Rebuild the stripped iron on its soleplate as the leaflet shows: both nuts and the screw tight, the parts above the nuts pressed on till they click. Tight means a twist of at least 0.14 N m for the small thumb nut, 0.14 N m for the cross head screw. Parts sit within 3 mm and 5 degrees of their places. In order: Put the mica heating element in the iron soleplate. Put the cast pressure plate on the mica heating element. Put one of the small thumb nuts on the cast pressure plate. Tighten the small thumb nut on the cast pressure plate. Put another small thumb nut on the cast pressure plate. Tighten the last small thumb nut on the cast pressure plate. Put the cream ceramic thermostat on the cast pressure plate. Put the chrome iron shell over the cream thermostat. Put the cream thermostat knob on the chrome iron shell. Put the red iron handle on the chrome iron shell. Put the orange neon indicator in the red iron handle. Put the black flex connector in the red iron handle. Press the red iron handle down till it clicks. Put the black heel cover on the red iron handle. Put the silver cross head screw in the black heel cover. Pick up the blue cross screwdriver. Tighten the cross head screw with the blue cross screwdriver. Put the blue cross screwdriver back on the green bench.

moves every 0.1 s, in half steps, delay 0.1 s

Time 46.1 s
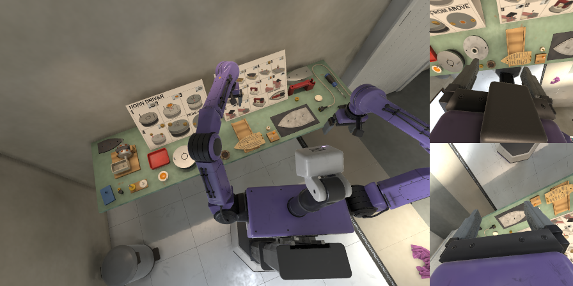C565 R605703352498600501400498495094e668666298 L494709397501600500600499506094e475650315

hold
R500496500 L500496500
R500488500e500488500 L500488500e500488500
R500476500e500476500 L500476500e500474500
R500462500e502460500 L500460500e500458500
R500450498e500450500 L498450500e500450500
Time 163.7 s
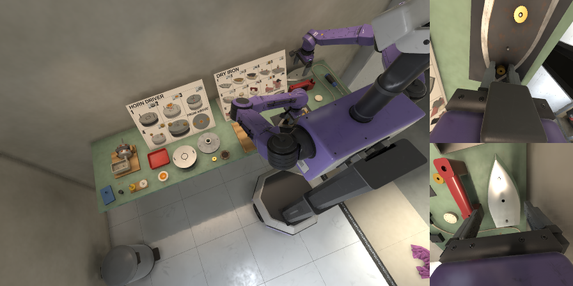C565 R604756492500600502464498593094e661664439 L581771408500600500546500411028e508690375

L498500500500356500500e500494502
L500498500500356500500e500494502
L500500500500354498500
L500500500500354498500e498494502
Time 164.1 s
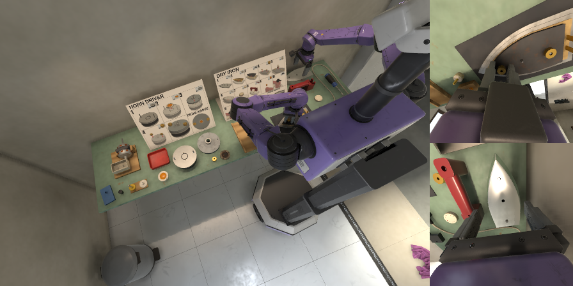C565 R604756492500600502464498593094e661664439 L581771409500600500600500491028e508690376

L500500500500354500500e500496502
L500500500500382500500
L500500500500430500500
hold
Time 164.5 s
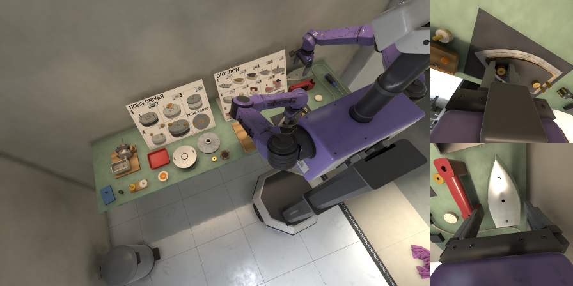C565 R604756492500600502464498593094e661664439 L580771409500600501575499566028e508689376

hold
hold
L500500500500500500472
hold
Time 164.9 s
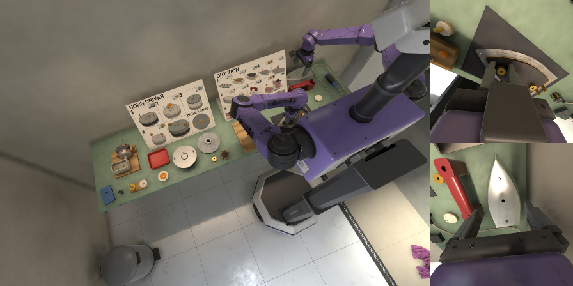C565 R604756492500600502464498593094e661664439 L580771409500600501571499570028e508688376

hold
hold
L500500498500508500500
L500498498500550500500e498504498
L500498498500596500500e499508496
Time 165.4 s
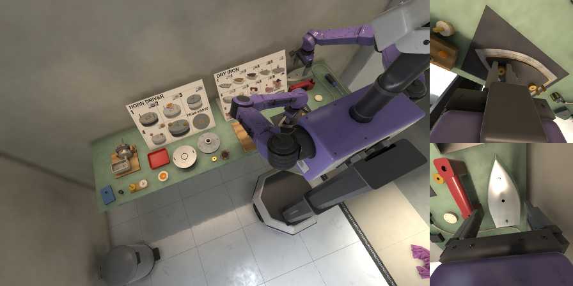C565 R604756492500600502464498593094e661664439 L580771409500600501571499570016e508688376

L500498498500632500500
L498500498500642500500e500506498
L498498498500644500500e500506498
L498498498500644502500e499510496
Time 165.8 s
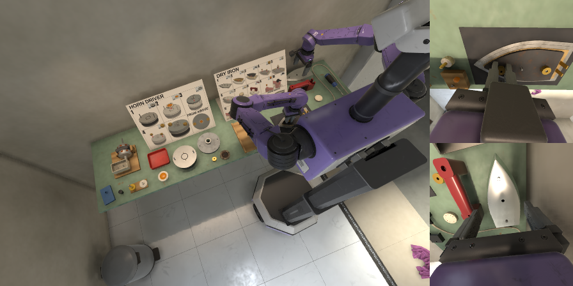C565 R604756492500600502464498593094e661664439 L580771409501600501600499509016e508689376

L498498498500646502500
L498498498500646502500e500506498
L498500500500646502500
L498500500500644500500e499508496
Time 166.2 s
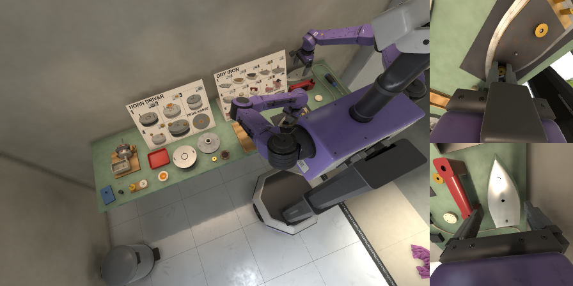C565 R604756492500600502464498593094e661664439 L581771408501600500577499436016e508690375

L498500500500644500500e501508496
L498500500500644500500
L498500500500646502500e500504498
L498500500500646502500e500504498
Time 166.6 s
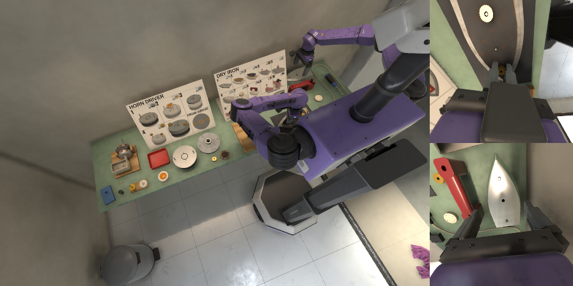C565 R604756492500600502464498593094e661664439 L581771407500600499488499401016e507691375

L498500500500644500500e499508496
L498500500500644500500e498504498
L500500500500644500500e498504498
L500498500500646500500e498504498
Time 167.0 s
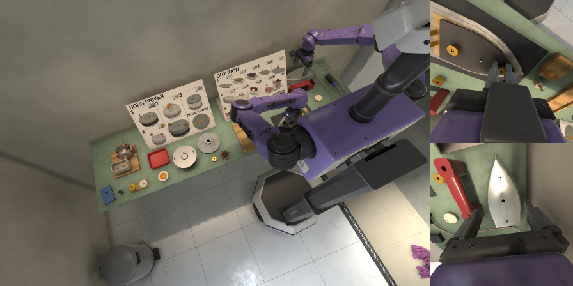C565 R604756492500600502464498593094e661664439 L580771407500600499415499447016e507692374

L500498500500644500500
L500498500500644500500e498502498
L500498500500644500500
L500498500500646500500e499506496
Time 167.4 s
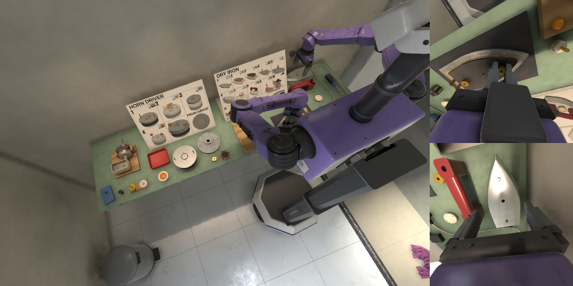C565 R604756492500600502464498593094e661664439 L580771407499600500405499533016e507692374

L500498500500646500500
L500498500500638500500e499506496
L500498500500596500500
hold
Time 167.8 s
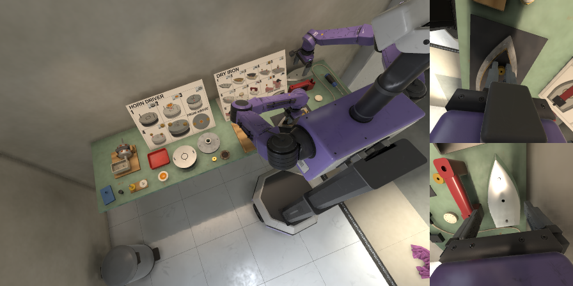C565 R604756492500600502464498593094e661664439 L579771408499600501466499594016e507693374

hold
hold
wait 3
L500496500
hold
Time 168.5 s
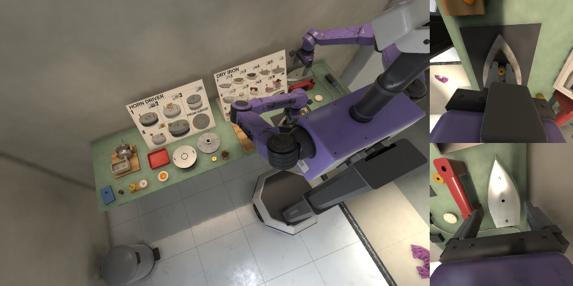C565 R604756492500600502464498593094e661664439 L579771408499600501485499599016e507693374

hold
L500496500500500500515
L500496500500500500511
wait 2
L500500500500474500500
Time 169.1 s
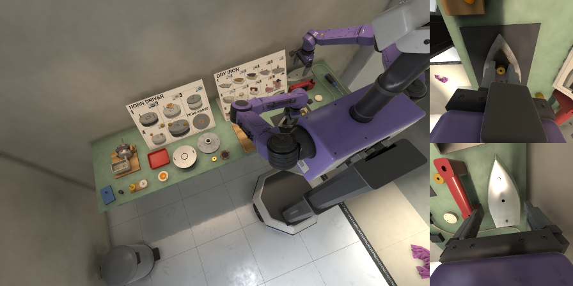C565 R604756492500600502464498593094e661664439 L580770408499600501485499599027e507693374

L500502500500426500500e500502500
L502500500500384500500
L502500498500362500500e500502500
L500500500500356500500
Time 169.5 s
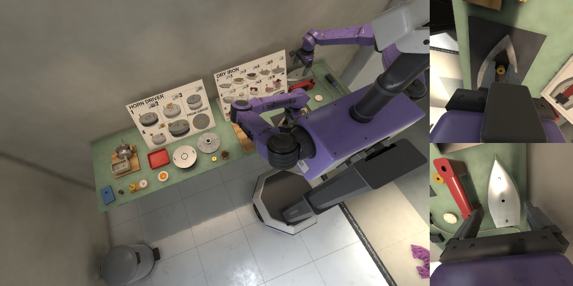C565 R604756492500600502464498593094e661664439 L579771408499600500452499587027e507693374

L500502498500356500500e498502498
L500500500502356500500e500498500
L500500498500356500500e500500500
L500500500500354500500e500496502
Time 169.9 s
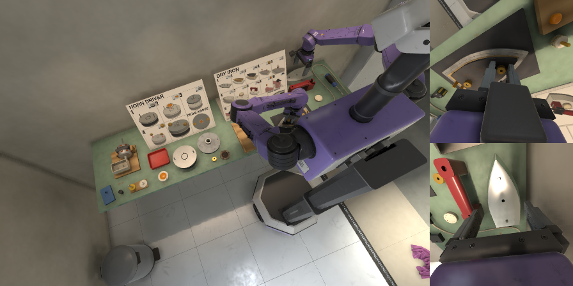C565 R604756492500600502464498593094e661664439 L580771407499600500402499518027e507692374

L500500500500354500500e500496502
L500500500500356500500e502496502
L500498500500356500500e500494502
L498498500500356500500e500494502
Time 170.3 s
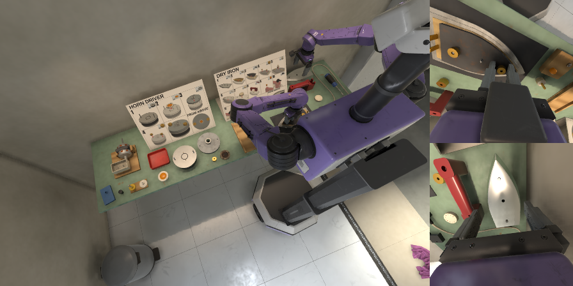C565 R604756492500600502464498593094e661664439 L581771407500600500424499435027e507692375

L500500500500354500500e503494505
L500500500500356500500e502496502
L500500500500356500500e502496502
L500500500500356500500e500496502
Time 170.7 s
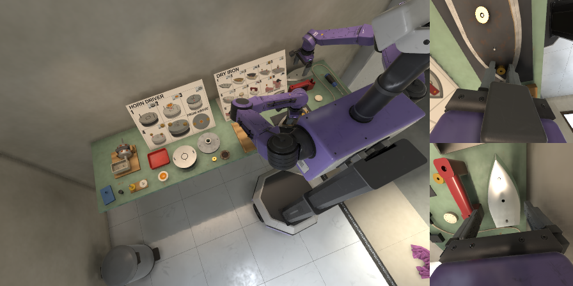C565 R604756492500600502464498593094e661664439 L581771408500600500492500400027e508691375

L498500498500354500500e499492504
L500500498500354500500e500496502
L500498500500356500500
L500500500500356500500e502494502
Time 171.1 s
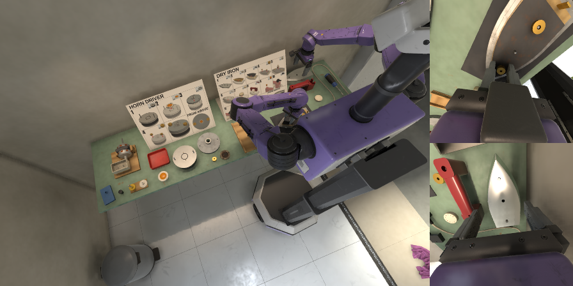C565 R604756492500600502464498593094e661664439 L581770408500600500580500440027e508690376

L500500500500356500500e500494502
L500500500500354498500e498498500
L500500500500354498500e500496502
L500500500500382500500
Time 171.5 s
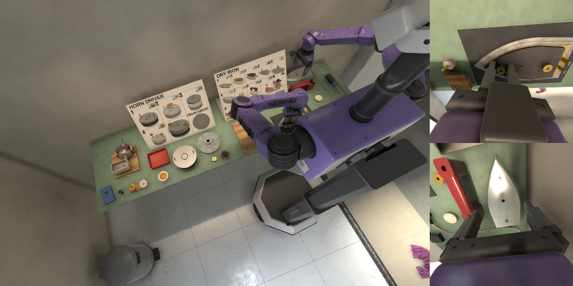C565 R604756492500600502464498593094e661664439 L581771409500600500599500513027e508689376

L500500500500430500500
hold
hold
hold
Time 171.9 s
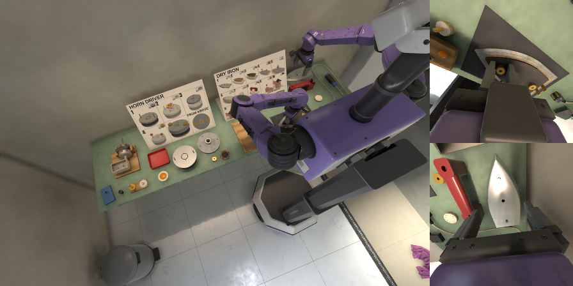C565 R604756492500600502464498593094e661664439 L580771409500600501571499570027e508688377

hold
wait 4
L498502498500500500473
hold
hold
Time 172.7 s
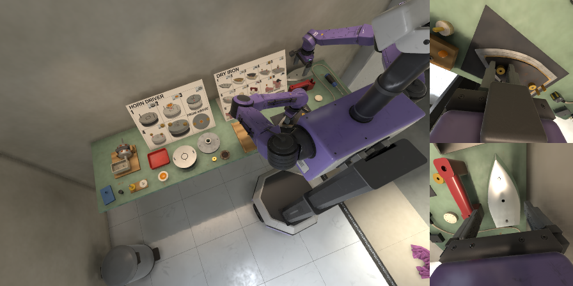C565 R604756492500600502464498593094e661664439 L580771409500600501571499570027e508688377

L500500500
L500500500500526500500e500506498
L500500500500574500500e499510496
L500500500500616500500
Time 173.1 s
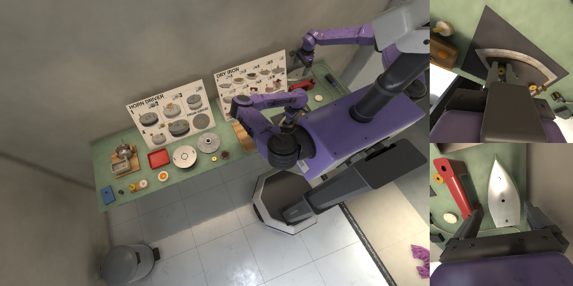C565 R604756492500600502464498593094e661664439 L580771409500600501574499568017e508688376

L500500500500638500500e502508498
L500500500500644500500e502508498
L500500500500644502500e501510496
L500500500500644502500
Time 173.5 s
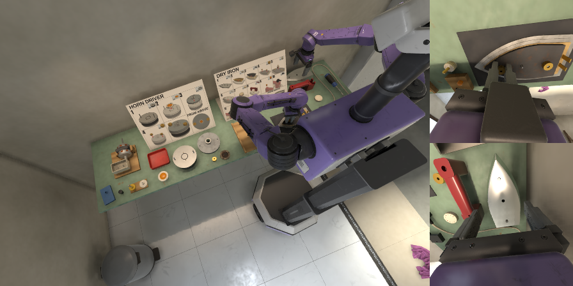C565 R604756492500600502464498593094e661664439 L581771409501600500600499498017e508689376

L500500500500644502500e500506498
L500500500500646500500
L500500500500646500500e499508496
L500500500500646500500e501506496
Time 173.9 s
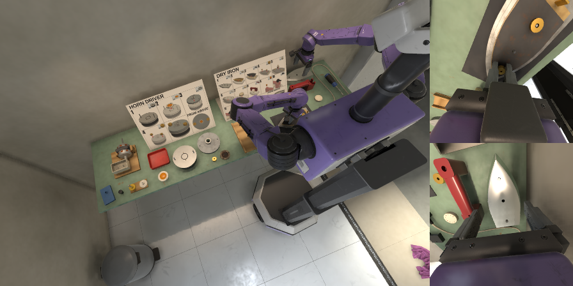C565 R604756492500600502464498593094e661664439 L581771408501600499561499421017e508690375

L500500500500644500500e501508496
L500500500500644500500e500506498
L500500500500644500500e498504498
L500500500500644500500e498504498
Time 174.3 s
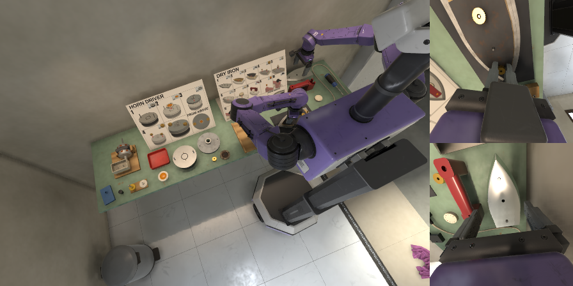C565 R604756492500600502464498593094e661664439 L581771407500600499477499403017e508691375

L500500500500646500500e500504498
L500500500500646500500e498504498
L500500500500646500500e498504498
L500500500500644500500e498504498
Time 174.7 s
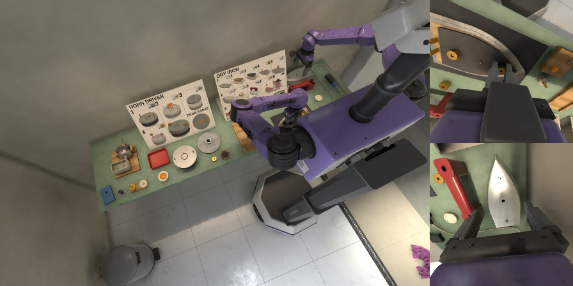C565 R604756492500600502464498593094e661664439 L580771407499600499415499447017e508692375

L500500500500644500500e498502498
L500500500500644500500e497504495
L500500500500644500500
L500500500500644500500e498504498
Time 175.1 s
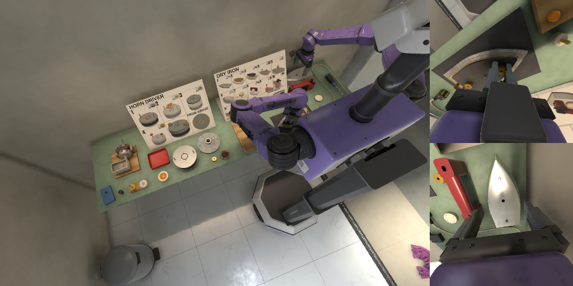C565 R604756492500600502464498593094e661664439 L580771407499600500410499543017e507693374

L500500500500646500500e500504498
L500500500500620500500
L500500500500572500500
hold
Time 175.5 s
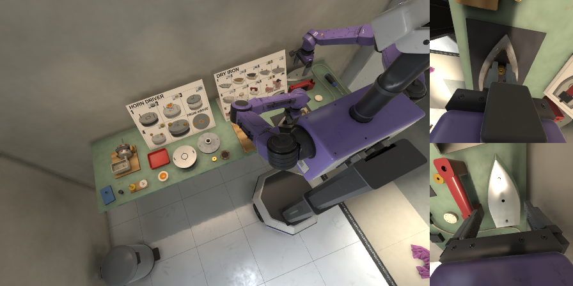C565 R604756492500600502464498593094e661664439 L580771408500600501474499597017e507693374

hold
hold
L500500500500500500514
L500500500500500500511
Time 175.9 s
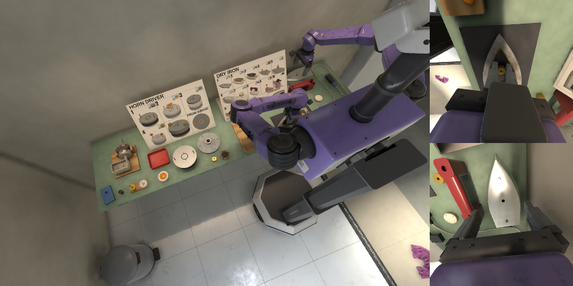C565 R604756492500600502464498593094e661664439 L580771408500600501486499599017e507693374

hold
hold
L500500498500492500500
L500500500500450500500e500504498
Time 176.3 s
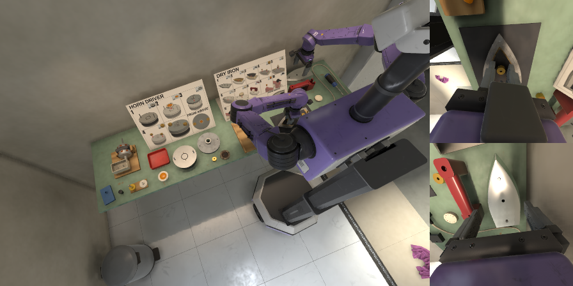C565 R604756492500600502464498593094e661664439 L580771408500600501486499599028e507693374

L502500500500402500500
L500500500500368500500e500502500
L500500500500358500500e500500500
L500500498500356500500
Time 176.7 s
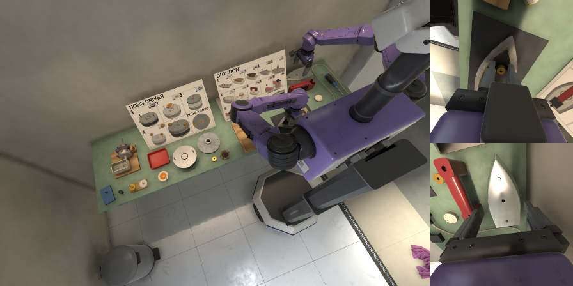C565 R604756492500600502464498593094e661664439 L580771408499600500452499588028e508692374

L500500500500356500500e500496502
L500500500502356500500e500496502
L500500500500356500500e500502500
L500500500500354500500e502498502
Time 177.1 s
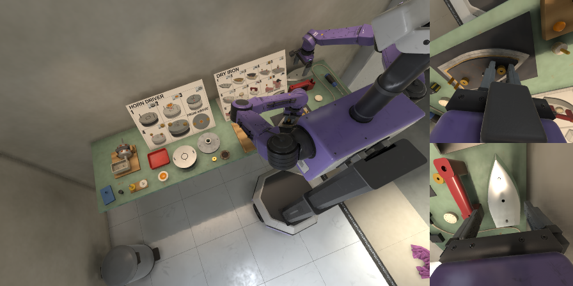C565 R604756492500600502464498593094e661664439 L580771407499600500402499518028e507692374

L500500500500354500500e502496502
L500500500500354500500e502496502
L500500500500356500500e502496502
L500500500500356500500e502496502
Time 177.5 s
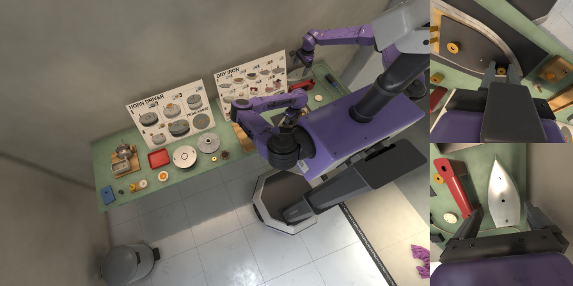C565 R604756492500600502464498593094e661664439 L581771407500600500432500427028e508692375

L500500500500356500500e502496502
L500500500500356500500e502496502
L500500500500356500500e502496502
L500498500500356500500
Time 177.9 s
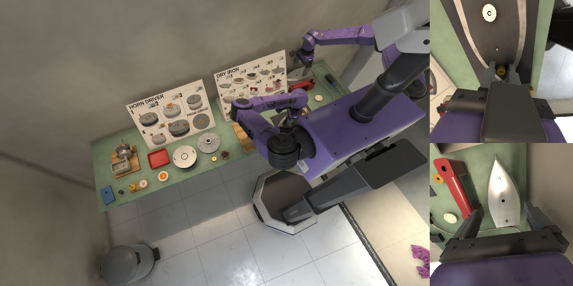C565 R604756492500600502464498593094e661664439 L581771408500600500503500400028e508691375

L500498500500354500500e500494502
L500500500500354500500
L500500498500354500500e498500500
L498500500500356500500
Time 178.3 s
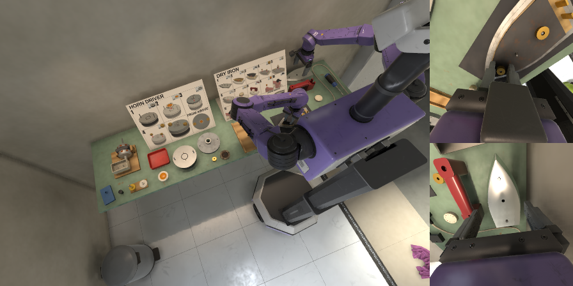C565 R604756492500600502464498593094e661664439 L581771409500600500586500449028e508690376

L500500498500356498500e498498500
L500500500500356498500e496496499
L500500500500364500500
L500498500500404500500e500498502
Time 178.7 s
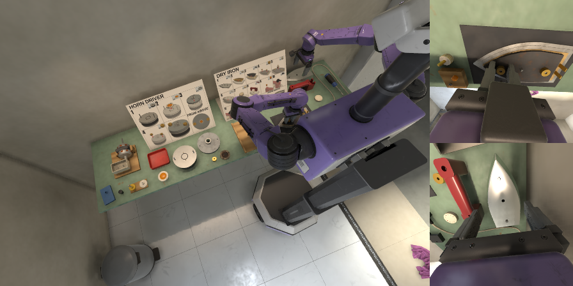C565 R604756492500600502464498593094e661664439 L581771409501600501594499535028e508689376

L500498500500452500500
L500500498
hold
hold
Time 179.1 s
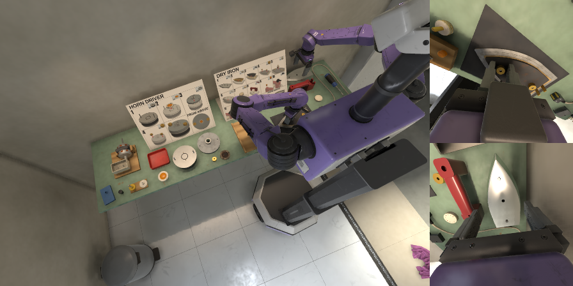C565 R604756492500600502464498593094e661664439 L580771409500600501571499570028e508689376

L500500500500500500472
hold
hold
hold
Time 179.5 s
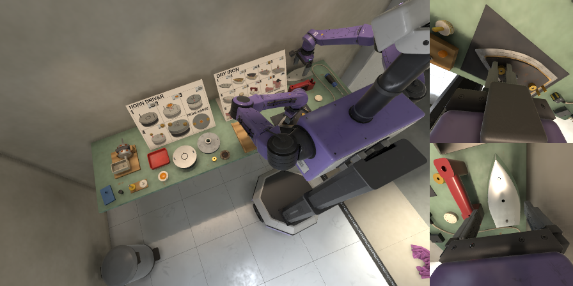C565 R604756492500600502464498593094e661664439 L580771409500600501571499570017e508689376

L500500500500526500500
L500500500500574500500e500502498
L500500500500618500500e502506498
L500500500500640500500e501508496
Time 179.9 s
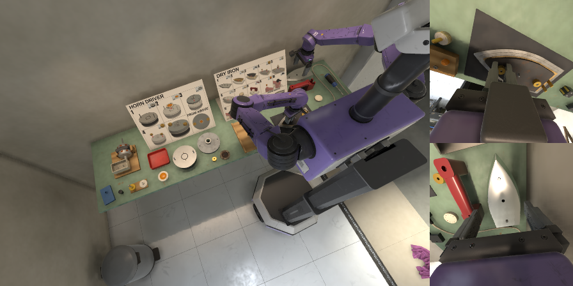C565 R604756492500600502464498593094e661664439 L580771409501600501587499550017e508689376

L500500500500644500500e500506498
L500500500500644500500e500506498
L500500500500644500500e500506498
L500500500500644500500e500506498
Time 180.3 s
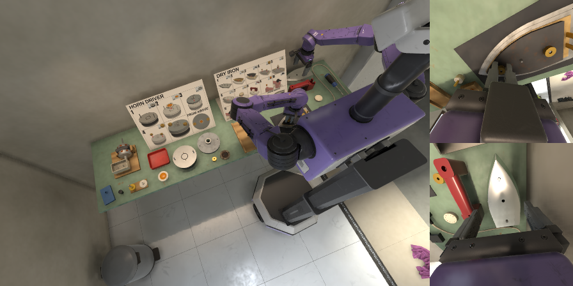C565 R604756492500600502464498593094e661664439 L581771408501600500594499465017e508690376

L500500500500644500500e500506498
L500500500500644500500e500506498
L500500500500646500500e500504498
L500500500500646500500e500504498
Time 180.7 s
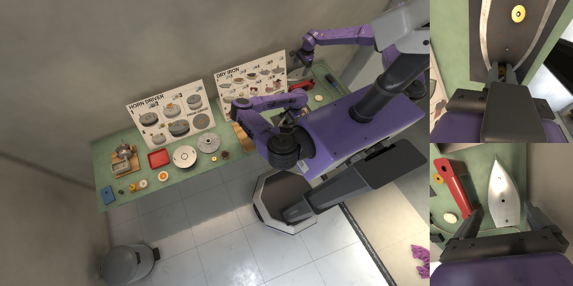C565 R604756492500600502464498593094e661664439 L581771408500600499532499405017e508691375

L500500500500646500500e500504498
L500500500500644500500e500506498
L500500500500644500500
L500500500500644500500e500504498
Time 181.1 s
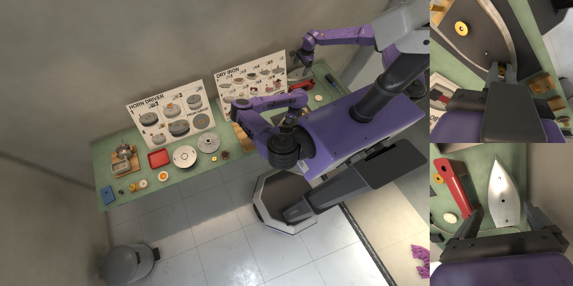C565 R604756492500600502464498593094e661664439 L581771407500600499446499416017e508692375

L500500500500646500500e500504498
L500500500500646500500e499508496
L500500500500644500500e500504498
L500500500500644500500e500504498
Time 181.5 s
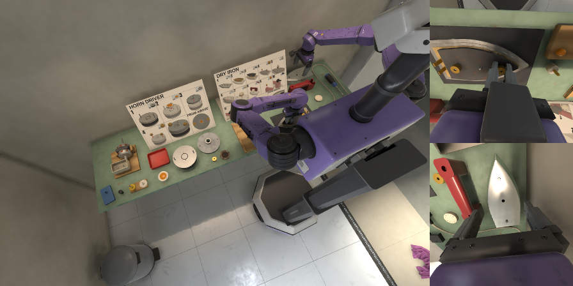C565 R604756492500600502464498593094e661664439 L580771407499600500402499478017e508692374

L500500500500644500500e500504498
L500500500500646500500e498504498
L500500500500646500500e498504498
L500500500500644500500
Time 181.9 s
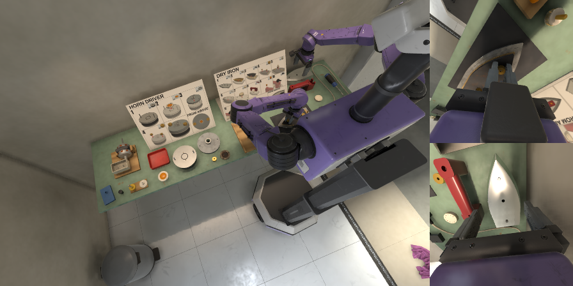C565 R604756492500600502464498593094e661664439 L580771408499600500429499571017e507693374

L500500500500618500500e500502498
L500500500500570500500
L500500500500528500500
hold
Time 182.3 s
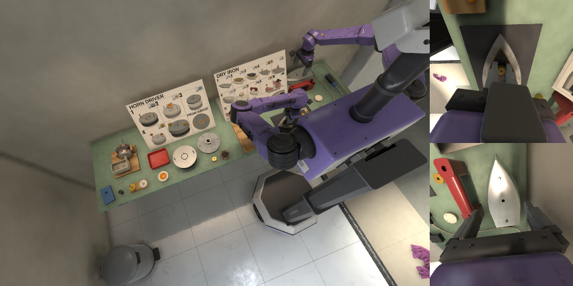C565 R604756492500600502464498593094e661664439 L580771408500600501485499599017e507693374

hold
hold
L500500500500500500515
L500500500500500500510
hold
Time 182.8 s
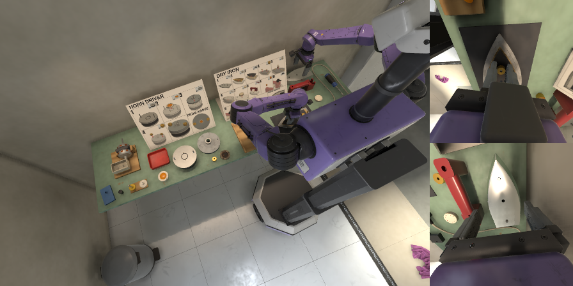C565 R604756492500600502464498593094e661664439 L580771408500600501486499599030e507693374

hold
L500500500500474500500
L500500500500426500500e498500500
L498500500500382500500
